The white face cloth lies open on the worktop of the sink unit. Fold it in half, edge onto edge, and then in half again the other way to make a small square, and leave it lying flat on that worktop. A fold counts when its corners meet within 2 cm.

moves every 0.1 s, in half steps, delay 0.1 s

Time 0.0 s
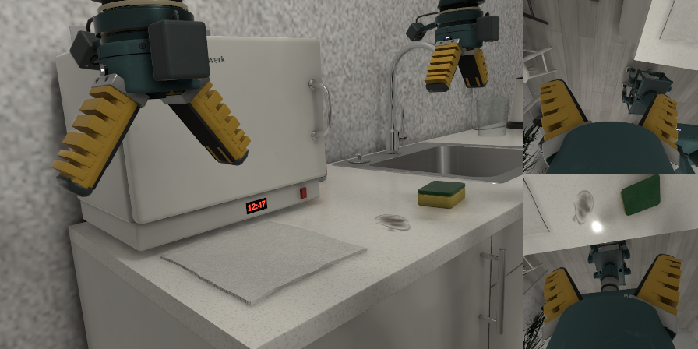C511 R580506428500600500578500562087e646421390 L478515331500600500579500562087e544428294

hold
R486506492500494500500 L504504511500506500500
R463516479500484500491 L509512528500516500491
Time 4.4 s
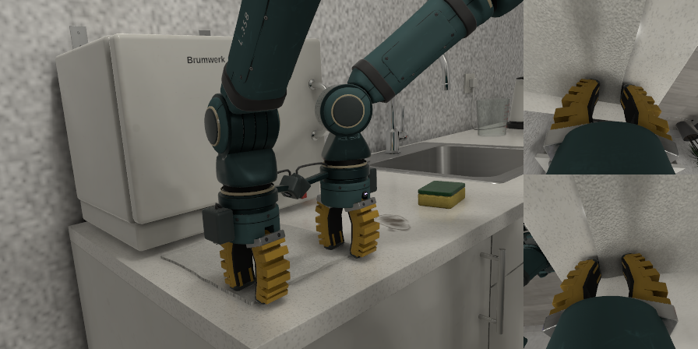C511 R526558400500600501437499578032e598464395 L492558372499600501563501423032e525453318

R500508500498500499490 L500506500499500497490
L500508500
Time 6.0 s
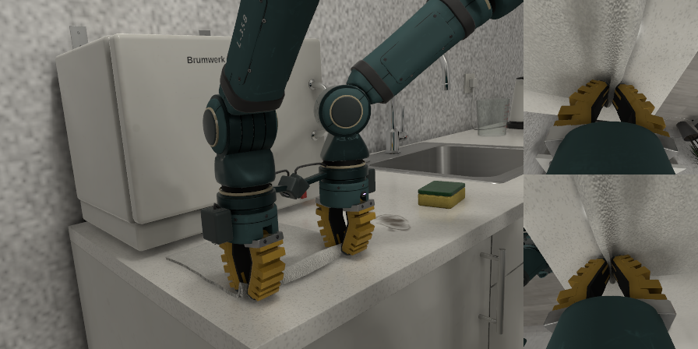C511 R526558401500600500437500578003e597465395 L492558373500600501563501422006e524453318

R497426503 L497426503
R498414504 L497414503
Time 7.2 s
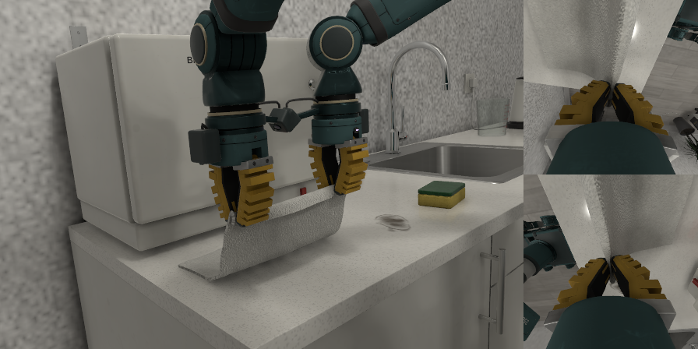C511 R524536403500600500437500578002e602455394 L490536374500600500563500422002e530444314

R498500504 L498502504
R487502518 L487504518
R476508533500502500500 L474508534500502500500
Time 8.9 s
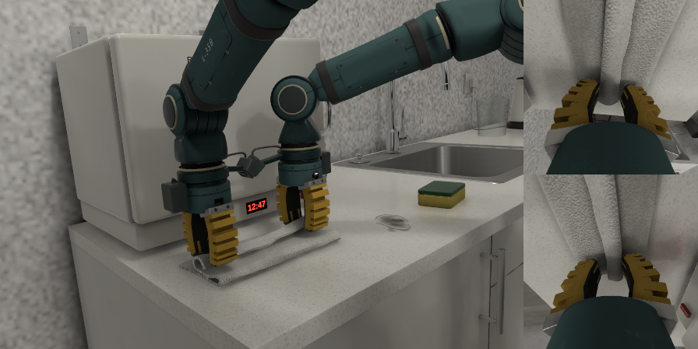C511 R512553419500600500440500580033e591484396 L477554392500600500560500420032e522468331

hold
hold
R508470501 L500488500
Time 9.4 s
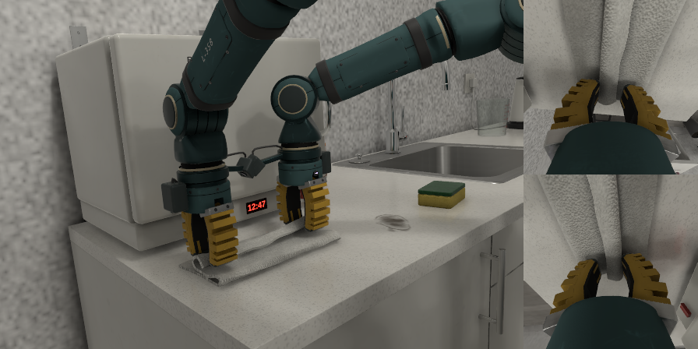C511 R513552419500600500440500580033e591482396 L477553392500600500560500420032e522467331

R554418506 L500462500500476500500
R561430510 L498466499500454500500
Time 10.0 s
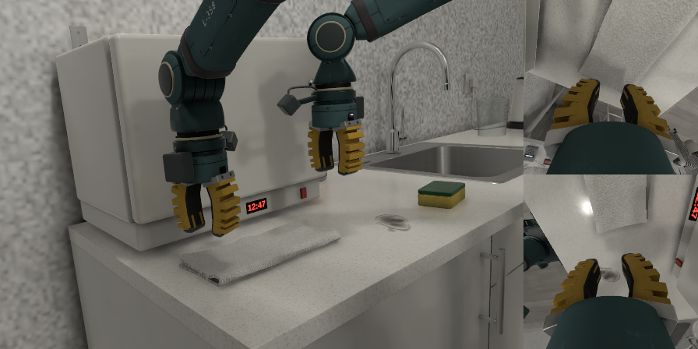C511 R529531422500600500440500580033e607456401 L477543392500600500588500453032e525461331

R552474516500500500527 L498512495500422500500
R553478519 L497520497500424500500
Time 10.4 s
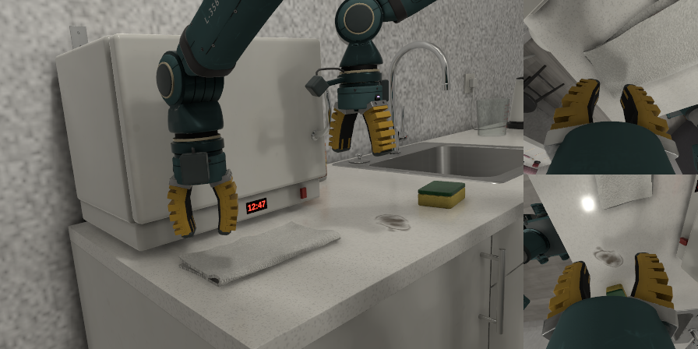C511 R540526425499600501440499580061e616447404 L476544391500600500600500506032e527460333

R558486532500500500511 L500526500500428500500
R555490533 L501524498500442500500
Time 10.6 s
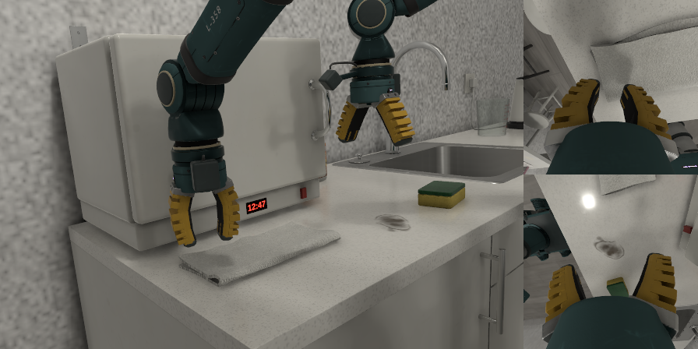C511 R546524428500600500440500580078e621444405 L476547391500600501594500534032e527460335

R546494529 L500520500500456500500
R527498518 L500512500500474500500
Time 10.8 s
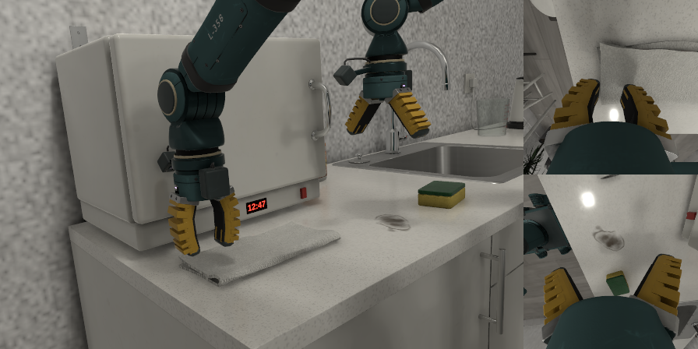C511 R552523431499600500440499580087e626441407 L476550391500600501584500554032e528461337

hold
R500500500
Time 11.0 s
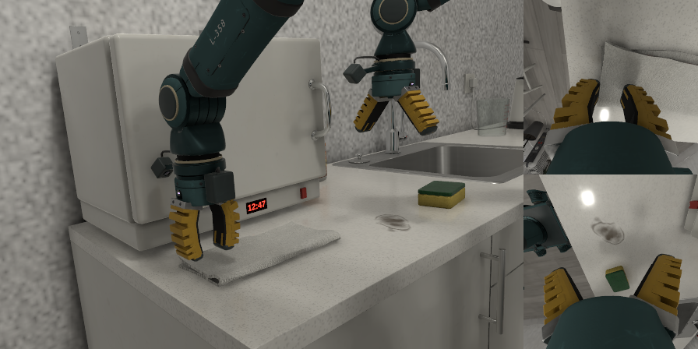C511 R555522434499600500440499580087e629440407 L476551391500600500578500563032e528461338

R500500500
hold
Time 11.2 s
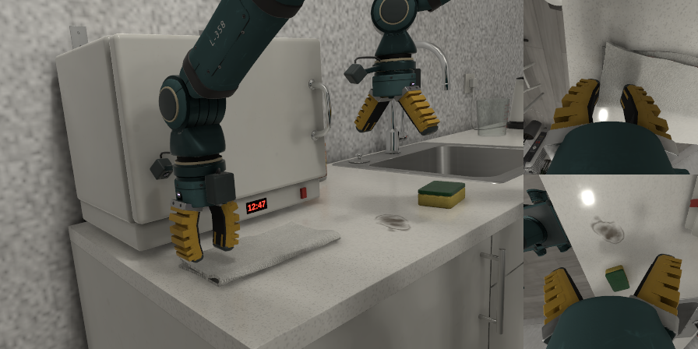C511 R555522434500600500440499580087e629440407 L476551391500600501578500563032e528461338

L499508502
L499516502
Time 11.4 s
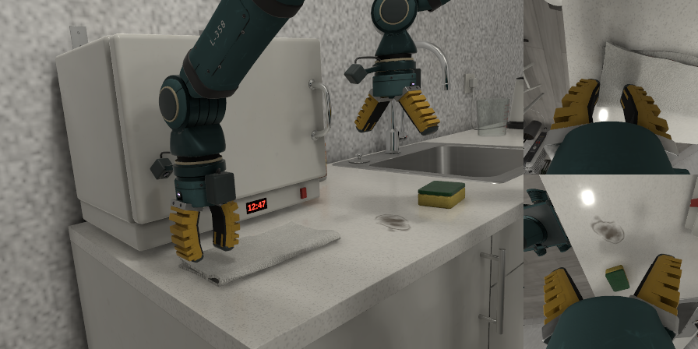C511 R555522434500600500440500580087e629440408 L476551391500600501578500563032e528461338

L499522502
L497520501
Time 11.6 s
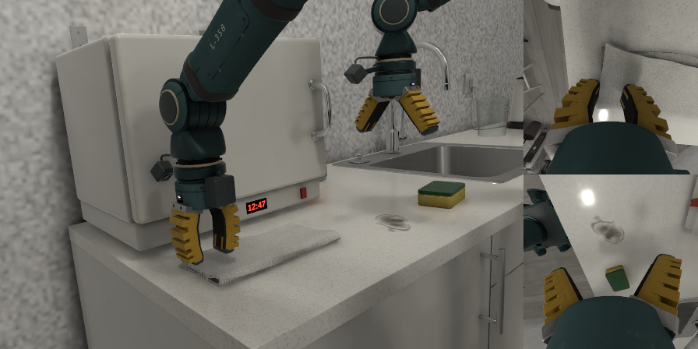C511 R555522434500600500440500580087e629440408 L476553391500600501578500563032e528462338

L497514501
L500508500
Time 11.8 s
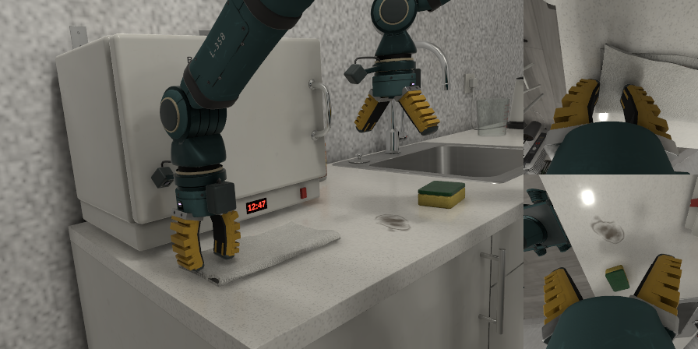C511 R555522434500600500440500580087e629440408 L476555391500600501578500563032e527464339

L500506500
L500506500
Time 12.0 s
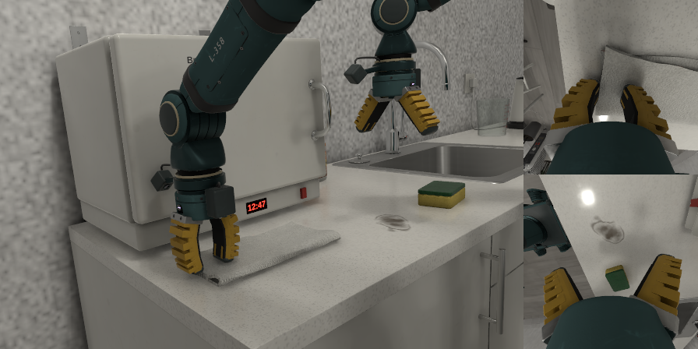C511 R555522434500600500440500580087e629440408 L476556391500600501578500563032e527464339

L500508500
L500508500
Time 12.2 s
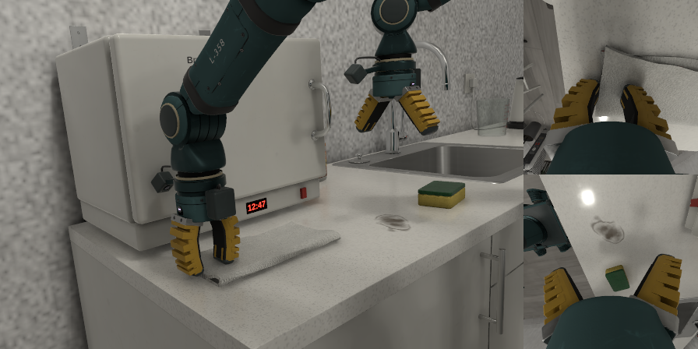C511 R555522434500600500440500580087e629440408 L476556391500600501578500563032e527465339

L500508500
L500508500500500500490
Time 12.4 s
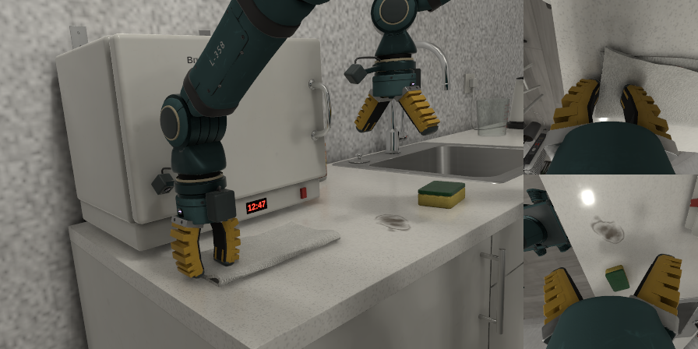C511 R555522434500600500440500580087e629440408 L476557391500600501578500563032e527465339

L500506500
L502506501498500499490
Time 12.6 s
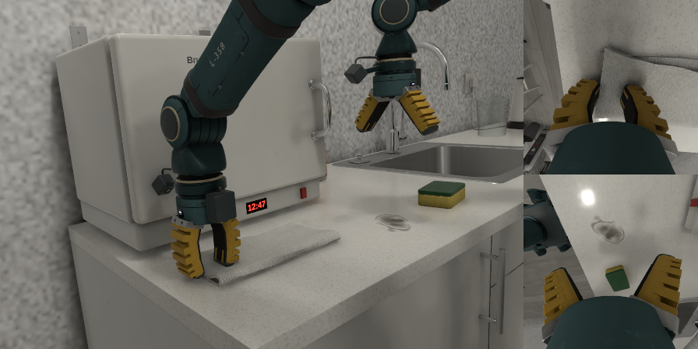C511 R555522434500600500440499580087e629440408 L476557391500600501578499563032e527465339

hold
L501506503
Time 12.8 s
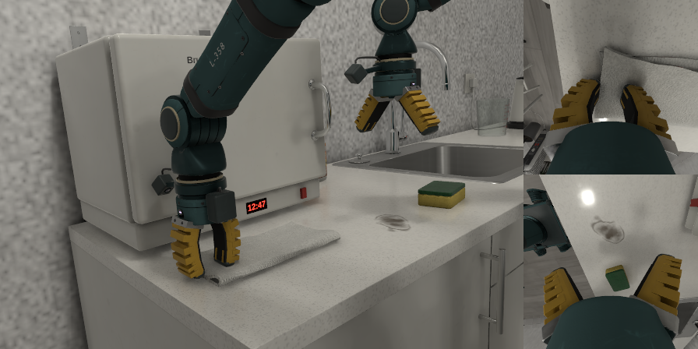C511 R555522434500600500440499580087e629440408 L476557391500600501578499563032e527465339

L502506501499500502490
L502506501499500502490
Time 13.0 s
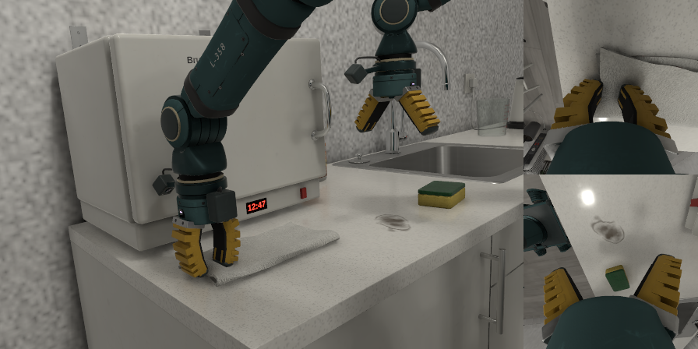C511 R555522434500600500440499580087e629440408 L476557392501600501578499563024e527466339

L502506501499500502490
hold
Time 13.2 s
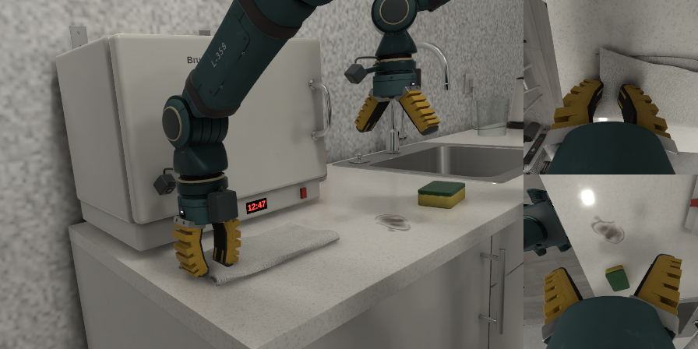C511 R555522434500600500440499580087e629440408 L477557392500600501578500563024e527465339

hold
L498506499498500499491
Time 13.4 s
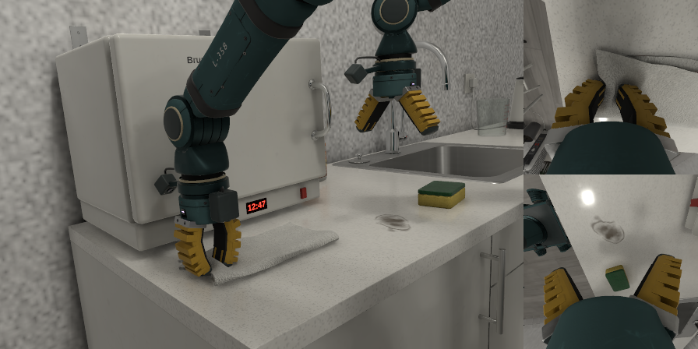C511 R555522434500600500440499580087e629440408 L477557392500600501578500563017e527465339

L498506499498500499491
L498506499500500500495
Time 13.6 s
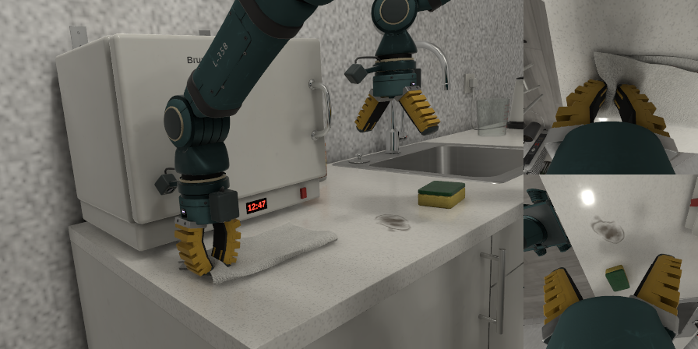C511 R555522434500600500440499580087e629440408 L477557392500600500578500563009e527465340

hold
hold
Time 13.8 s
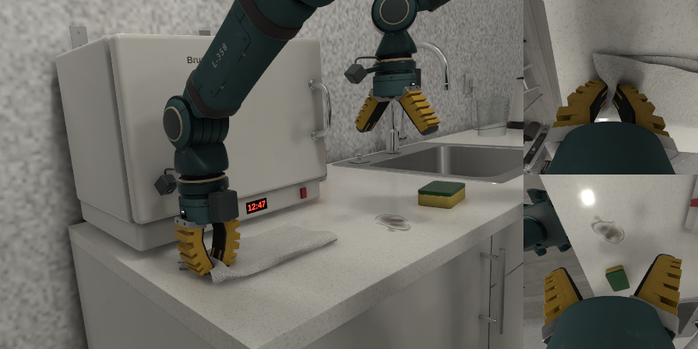C511 R555522434500600500440499580087e629440408 L477557392500600501578499563009e527466340

hold
hold
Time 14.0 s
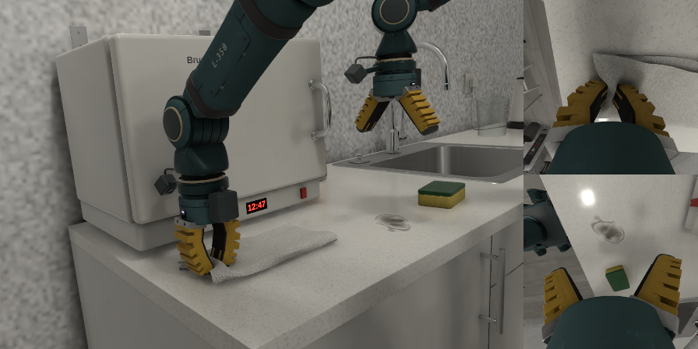C511 R555522434500600500440499580087e629440408 L477557392500600501578499563008e527465339

hold
hold
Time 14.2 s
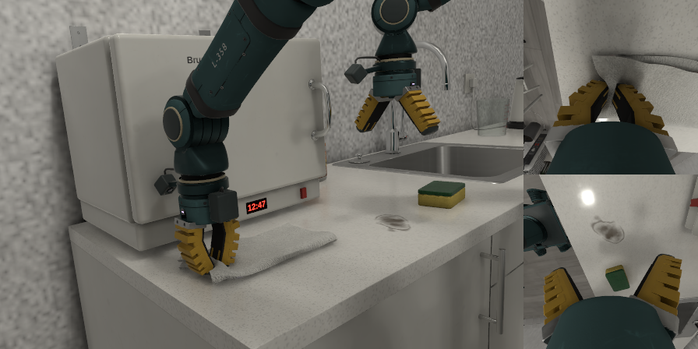C511 R555522434500600500440499580087e629440408 L477557392500600501578499563006e527465339

L503482503
L510462507
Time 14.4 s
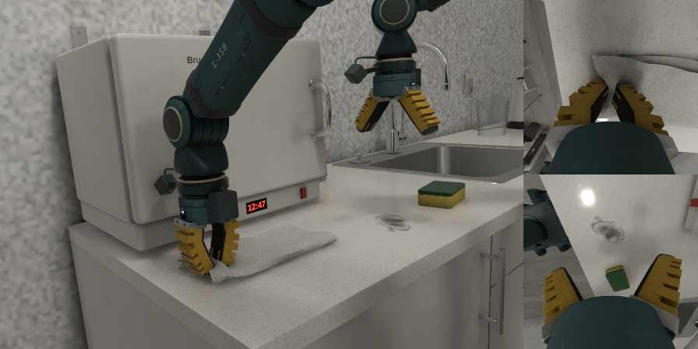C511 R555522434500600500440499580087e629440408 L477557392500600501578499563006e527465339

L519440515
L528428521497502501500
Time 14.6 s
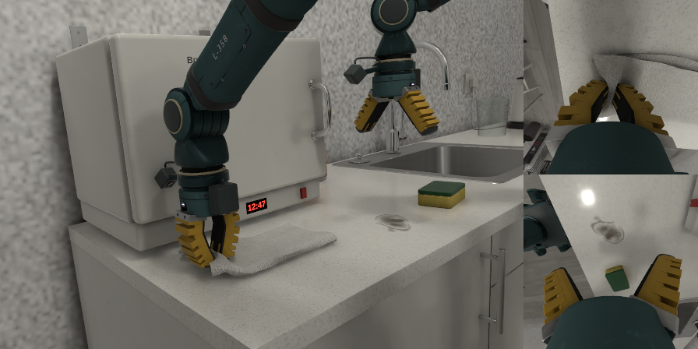C511 R555522434500600500440500580087e629440408 L477554393500600501578500563005e528463339

L535426531
L541434536498502499500
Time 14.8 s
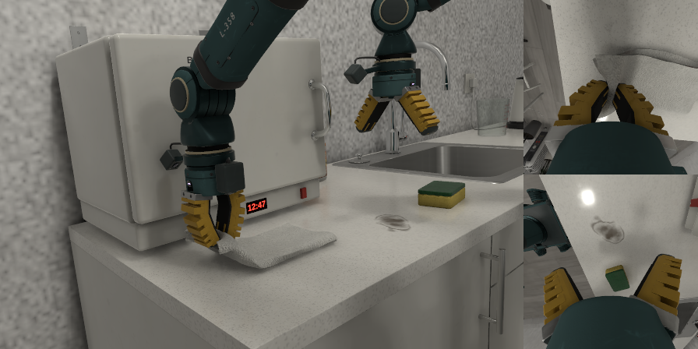C511 R555522434500600500440500580087e629440408 L480546395500600500578500562005e531459339

L544448539
L541464536500502500500
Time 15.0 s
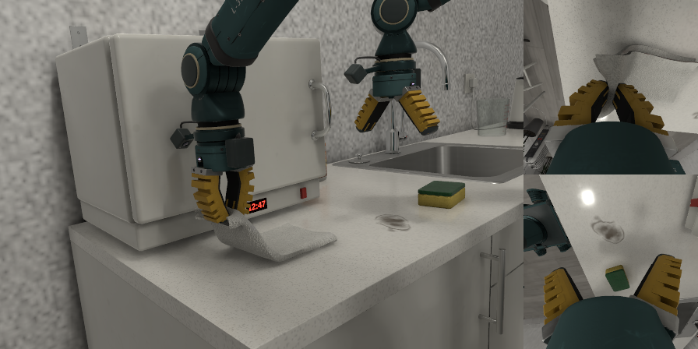C511 R555522434500600500440500580087e629440408 L484540398500600500579501562005e534455340

L525482522
L509494509
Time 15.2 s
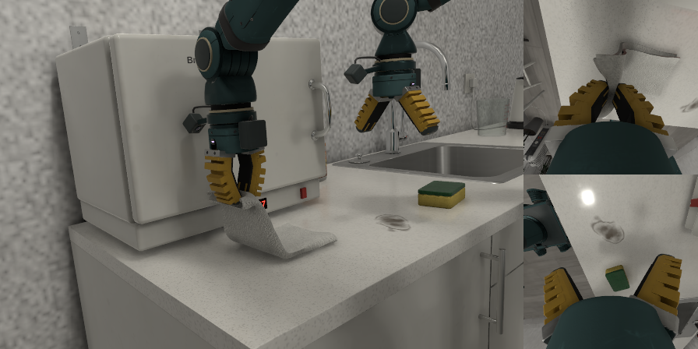C511 R555522434500600500440500580087e629440407 L489535402500600499579501561005e536452341

hold
hold
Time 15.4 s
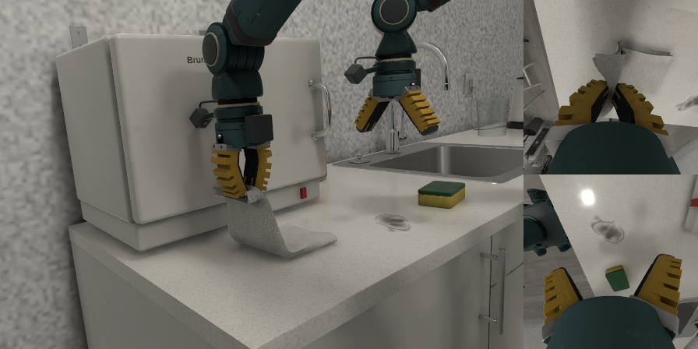C511 R555522434500600500440500580087e629440408 L490535403499600499579501561005e537452342

hold
hold
L500500500
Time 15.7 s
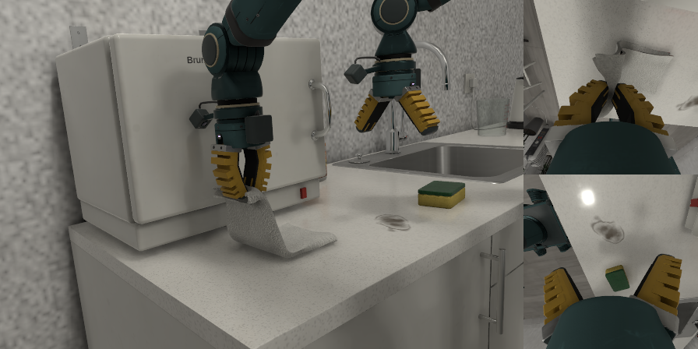C511 R555522434500600500440500580087e629440408 L490535403500600500579501561005e537452342

L504500502
L520506513
L536512527
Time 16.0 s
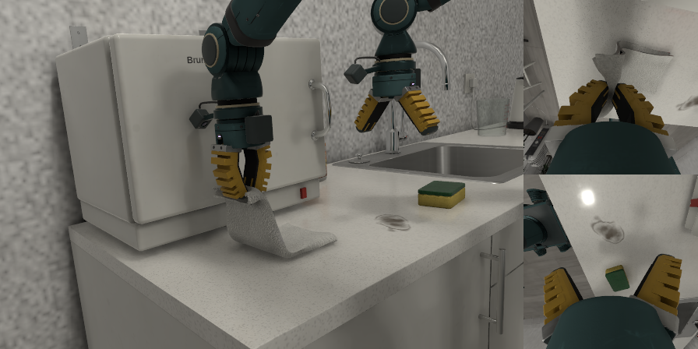C511 R555522434500600500440500580087e629440408 L490535403500600500579501561005e537452342

L547524536500502500500
L549536537
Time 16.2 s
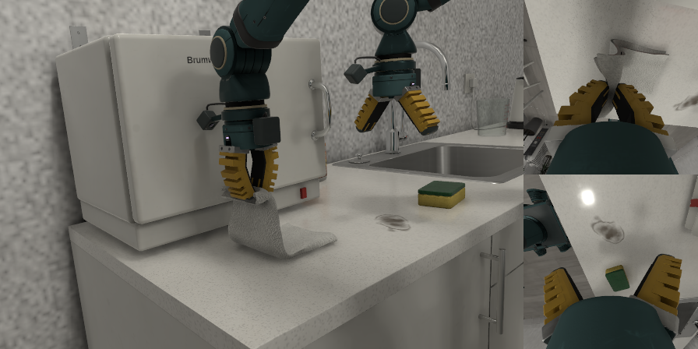C511 R555522434500600500440499580087e629440408 L494536406500600500579500561005e538452343

L544550533
L538556528
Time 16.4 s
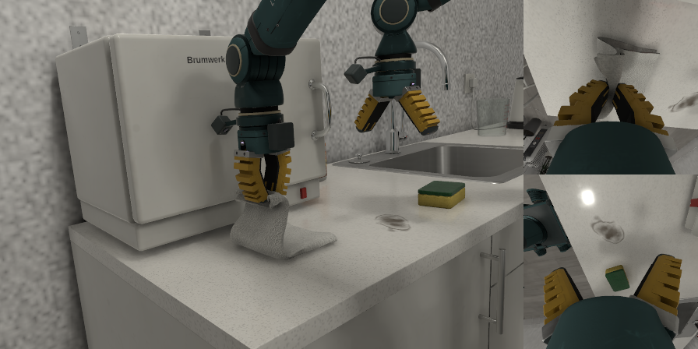C511 R555522434500600500440500580087e629440407 L499539409500600500579501561005e540453346

L526552520
L517540512501502498532
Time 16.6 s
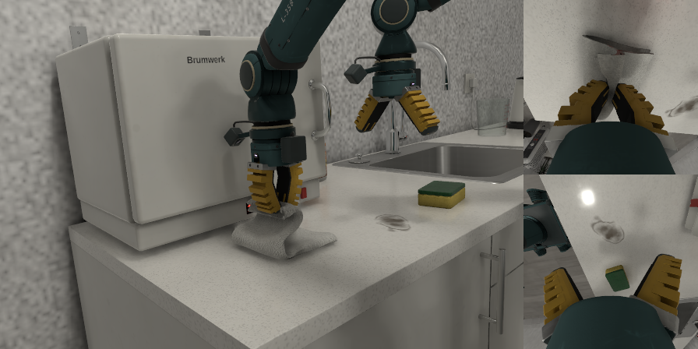C511 R555522434500600500440500580087e629440407 L503545412500600499579501561005e541455349

L506522505
hold
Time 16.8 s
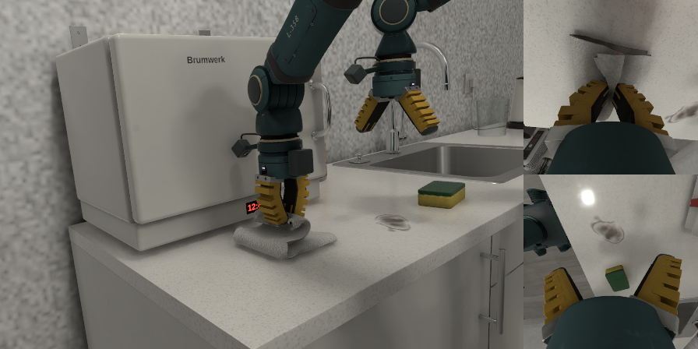C511 R555522434500600500440500580087e629440407 L505550414500600499580500560005e541457351

hold
L500500500
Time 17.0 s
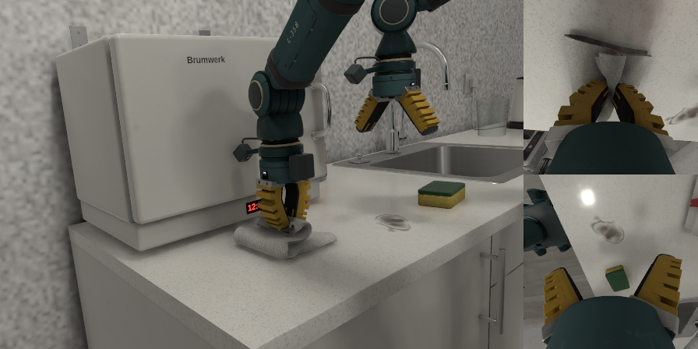C511 R555522434500600500440500580087e629440408 L505551414501600500580500560010e540458351

hold
L502498501
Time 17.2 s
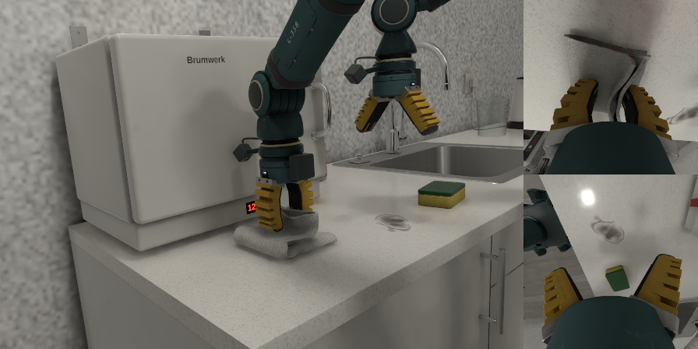C511 R555522434500600500440500580087e629440408 L505551414501600500580500560036e540458351

L516488507
L532476516
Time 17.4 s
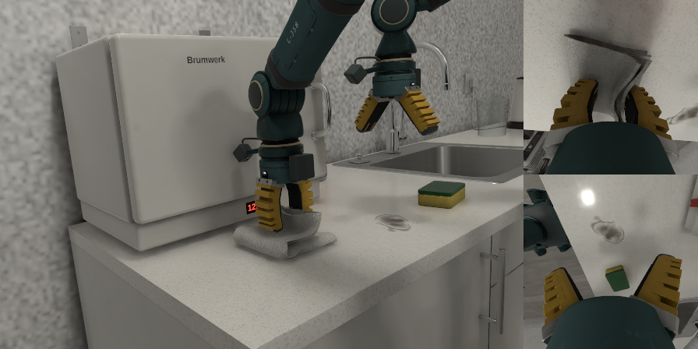C511 R555522434500600500440500580087e629440408 L505551414501600500580500560036e540458351

L546478520
L551490518
